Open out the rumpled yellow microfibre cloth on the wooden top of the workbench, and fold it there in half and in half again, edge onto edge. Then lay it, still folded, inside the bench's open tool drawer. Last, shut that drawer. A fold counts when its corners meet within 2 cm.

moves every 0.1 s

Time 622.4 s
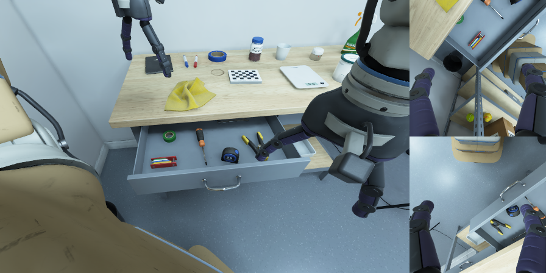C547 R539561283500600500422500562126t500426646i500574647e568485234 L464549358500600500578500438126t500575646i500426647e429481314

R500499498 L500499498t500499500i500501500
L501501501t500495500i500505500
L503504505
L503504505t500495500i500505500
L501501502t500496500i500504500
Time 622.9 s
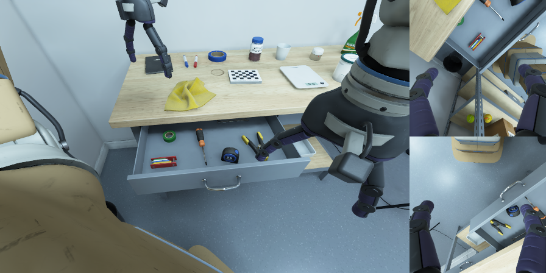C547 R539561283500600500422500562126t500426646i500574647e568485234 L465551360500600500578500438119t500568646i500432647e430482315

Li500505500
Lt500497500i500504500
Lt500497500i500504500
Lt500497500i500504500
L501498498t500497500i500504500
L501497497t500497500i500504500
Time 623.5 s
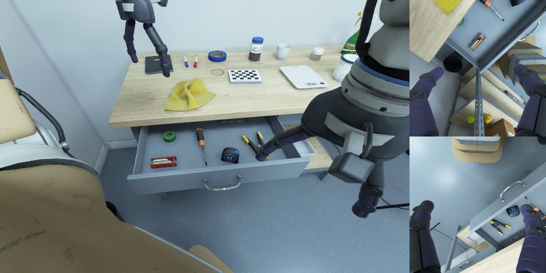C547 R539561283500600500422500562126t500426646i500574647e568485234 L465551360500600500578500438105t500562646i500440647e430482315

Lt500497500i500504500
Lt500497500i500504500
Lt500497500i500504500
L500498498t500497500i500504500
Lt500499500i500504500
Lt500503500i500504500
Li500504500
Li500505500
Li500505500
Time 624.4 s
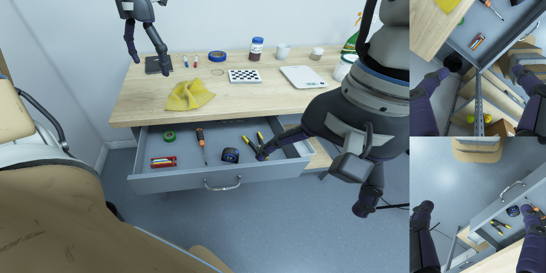C547 R539561283500600500422500562126t500426646i500574647e568485234 L465550359500600500578500438093t500560646i500451647e430481315

Li500505500
Li500505500
Li500505500
Li500505500
Li500505500
Li500505500
Li500505500
Li500505500
Li500505500
Li500505500
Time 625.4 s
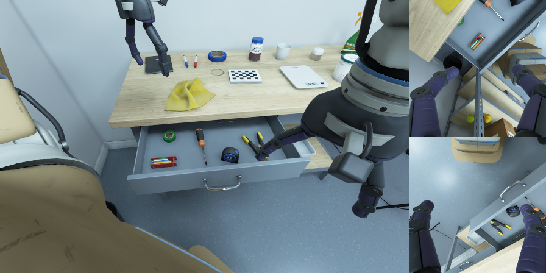C547 R539561283500600500422500562126t500426646i500574647e568485234 L465550359500600500578500438079t500561646i500465647e430481315

Li500505500
Li500505500
Li500505500
Li500505500
Li500505500
Li500505500
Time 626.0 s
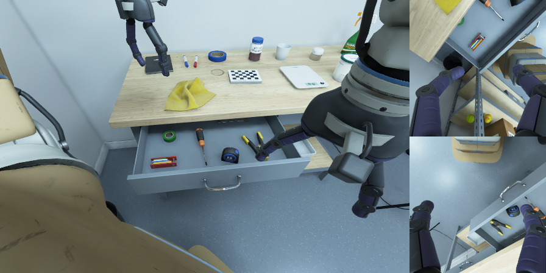C547 R539561283500600500422500562126t500426646i500574647e568485234 L465550359500600500578500438071t500561646i500473647e430481315

Li500505500
Li500505500
Li500505500
Li500505500
Li500505500
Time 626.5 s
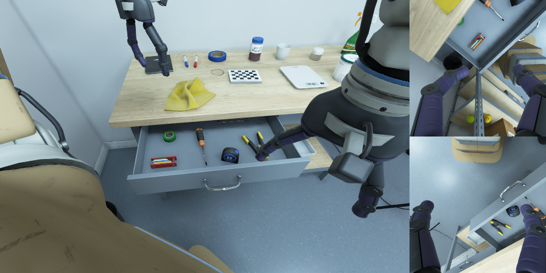C547 R539561283500600500422500562126t500426646i500574647e568485234 L465550359500600500578500438064t500561646i500480647e430481315

Li500506500
Li500506500
Li500506500
Lt500497500i500503500
Lt500485500i500508497
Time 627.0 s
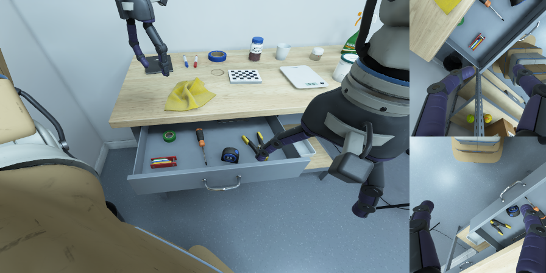C547 R539561283500600500422500562126t500426646i500574647e568485234 L465550359500600500578500438056t500560646i500488647e430481315

Lt500490500i500503500
Lt500490499
Lt500494500i500499501
Lt500494500
Lt500495500
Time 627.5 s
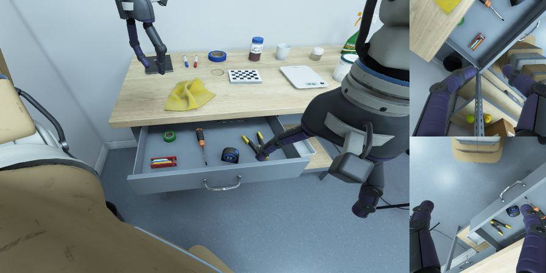C547 R539561283500600500422500562126t500426646i500574647e568485234 L465550359500600500578500438037t500544646i500491647e430481315

Lt500495500
Lt500495500
Lt500495500
Lt500495500
Lt500495500
Lt500495500
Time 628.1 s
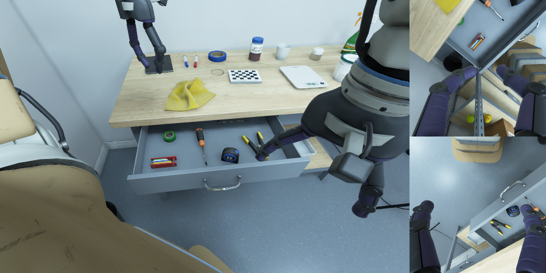C547 R539561283500600500422500562126t500426646i500574647e568485234 L465550359500600500578500438028t500535646i500491647e430481315

Lt500495500
Lt500495500
Lt500495500
Lt500495500
Lt500495500
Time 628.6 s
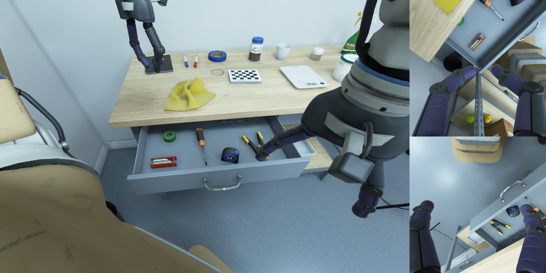C547 R539561283500600500422500562126t500426646i500574647e568485234 L465550359500600500578500438020t500528646i500491647e430481315

Lt500495500
Lt500495500
Lt500495500
Lt500494500
Lt500494500
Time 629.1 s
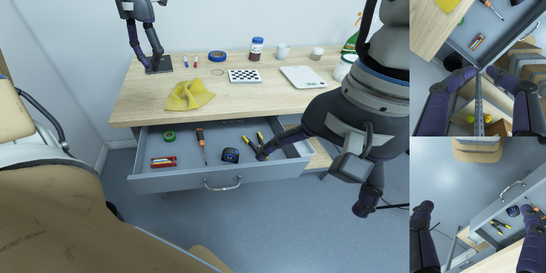C547 R539561283500600500422500562126t500426646i500574647e568485234 L465550359500600500578500438012t500519646i500491647e430481315

Lt500494500
Lt500494500
L501499499t500495500
L502501504503498499500t500491496i500513494
L504504510506496497500t500498500i500499500e494503502
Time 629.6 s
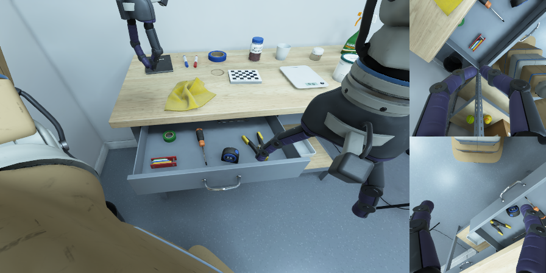C547 R539561283500600500422500562126t500426646i500574647e568485234 L465551361500600502579501439000t500510645i500493646e430482316

L506507517509494496500i500497501
L508508522511493495500
L509509524512492494500i500498501
L509511525513491493500e487516513
L509511527514490493500e488517514
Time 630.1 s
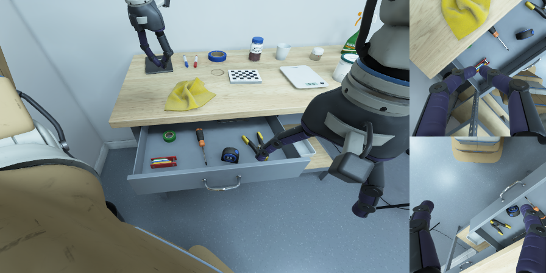C547 R539561283500600500422500562126t500426646i500574647e568485234 L469557374508597521587503451003t500510646i500490647e424487320

L509511528514491493500
L510511528514491493500
L510511527514491494500
L509510526513491494500
L509510524513491494500
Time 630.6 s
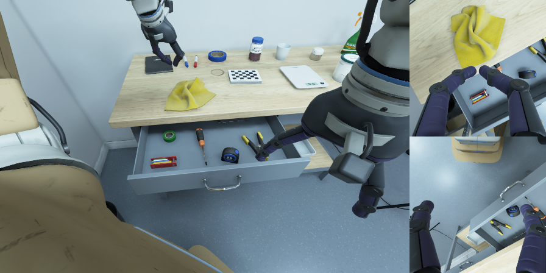C547 R539561283500600500422500562126t500426646i500574647e568485234 L475563390513588545594502467003t500510646i500490647e423493325

L508508520511493495500
L506506515509495496500
L503503508506497497500
hold
hold
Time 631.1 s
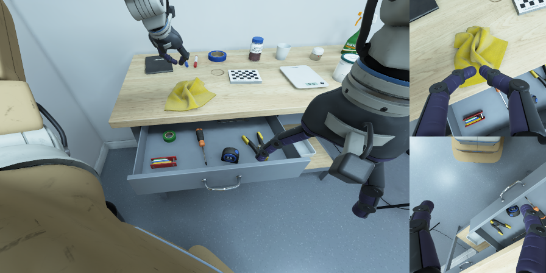C547 R539561283500600500422500562126t500426646i500574647e568485234 L477566398515581557597500476003t500510646i500490647e423496328

hold
hold
L501498501501499499500
L501498507502497497500
L501498515504494492500e502501501
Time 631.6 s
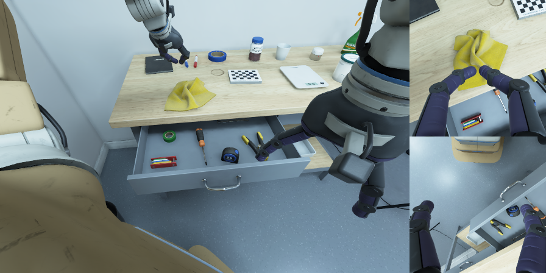C547 R539561283500600500422500562126t500426646i500574647e568485234 L478566400516579559598497479003t500510646i500490647e423497329

L501496523507491488500e502498500
L499492530510488483500e502498500
L495489536512486479500e501499500
L490483540514485475500e501499499
L483474541516484472500e500499499
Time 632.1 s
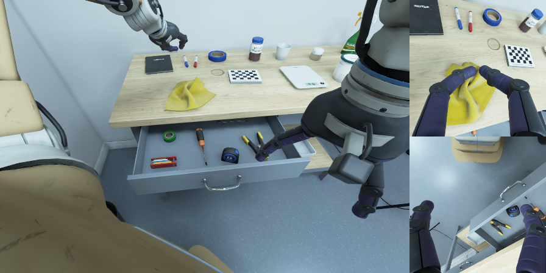C547 R539561283500600500422500562126t500426646i500574647e568485234 L475561420524558578593463499003t500510646i500490647e424495328

L476466539518484469500e499499498
L470458534519486467500e499498498
L466453526519489467500e499498498
L464449519519491468500e499498498
L465449511518494470500e500499499
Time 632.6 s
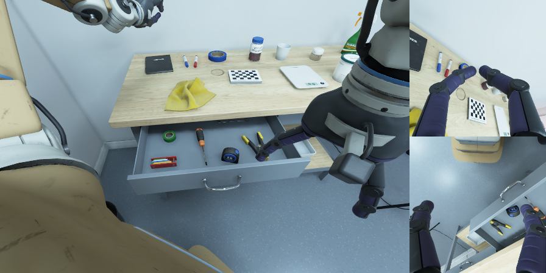C547 R539561283500600500422500562126t500426646i500574647e568485234 L458537437526514595556417497003t500510646i500490647e424493326

L467452503516497474500e500499499
L472457498513499478500e499500499
L478465495511500483500e499501500
L484474495508501488500e500501502
L492485496505501493500e501502502
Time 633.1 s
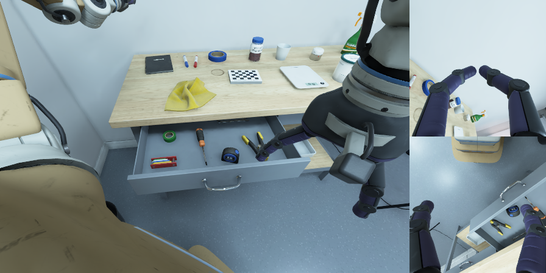C547 R539561283500600500422500562126t500426646i500574647e568485234 L446518437526487596526406480003t500510646i500490647e424492324

L498494497
hold
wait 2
L500498498
L500497498500500499500
L500494498500500498500
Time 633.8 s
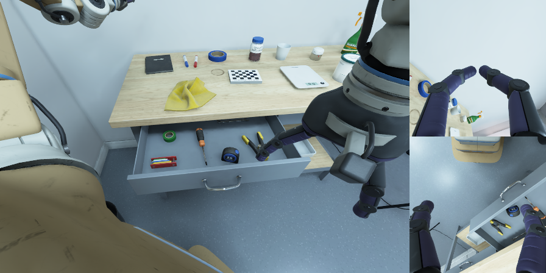C547 R539561283500600500422500562126t500426646i500574647e568485233 L446517436526486596524405479003t500510646i500490647e423492324

L499491497500501496500e492503500
L498488497501501493500e487505499
L497485497501502491500e485507498
L497481496502503489500e482508497
L496477495502503487500e479510496
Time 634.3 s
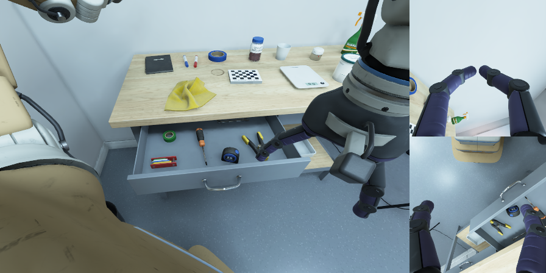C547 R539561283500600500422500562126t500426646i500574647e568485233 L444510436526480594507403477003t500510646i500490647e416493322

L495473494503504484500e476512495
L492470493503504482500e475516496
L489467492504505480500e473520495
L483466491505505477500e472525496
L476468491505505473500e472530498
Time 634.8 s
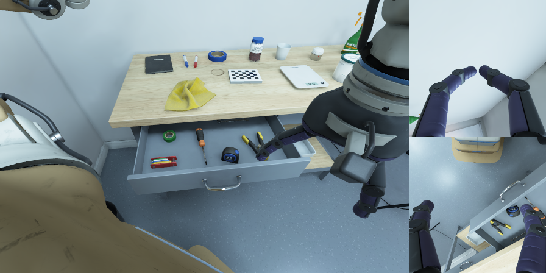C547 R539561283500600500422500562126t500426646i500574647e568485234 L437494433523464591469409472003t500510646i500490647e402502318

L470474491505505470500e475535500
L464482493505504466500e478542503
L461494497503504462500e483547506
L461507501502504458500e489552510
L469520505501505457500e498554515
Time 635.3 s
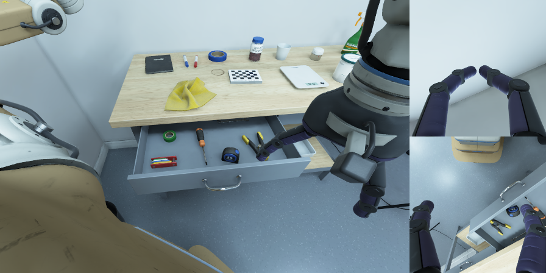C547 R539561283500600500422500562126t500426646i500574647e569485234 L417491433499452587415454474003t500510646i500490647e391524319

L482527508500506456500e507554520
L498530511500508455500e518554523
L516529513500510454500e529550527
L534524514500513453500e539542529
L554512512501516454500e550533532
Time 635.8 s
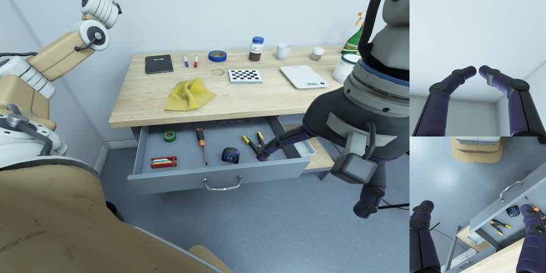C547 R539561283500600500422500562126t500426646i500574647e569485233 L424507440479464591407536493003t500510646i500490647e402550331

L569497508501517455500e559521531
L577475500503519453500e568509530
L563447487506517451500
L524424474507513445500e568479519
L472427469504507443500e555469511
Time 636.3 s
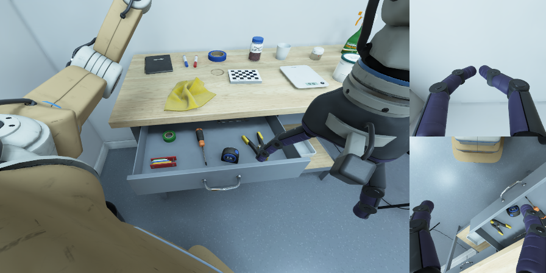C547 R539561282500600500422500562126t500426646i500574647e567485233 L448483436478477595478596519003t500510646i500490647e436550345

L438454473500504447500e538467506
L431484480497505451500e526472501
L442506487495508455500e521473500
L458515491496510458500e521472497
L470514492500510460500e521470496
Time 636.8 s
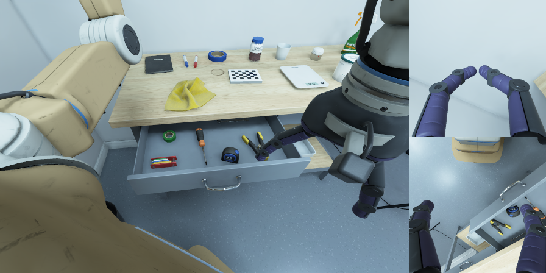C547 R539561283500600499422500562126t500426646i500574647e568485233 L420481428484501599562578509003t500510646i500490647e452534346

L475510493504507464500e519470495
L473509493506501467500e520469492
L471515494504494470500e521469489
L474524496500490473500e522469486
L482534496495488476500e521469484
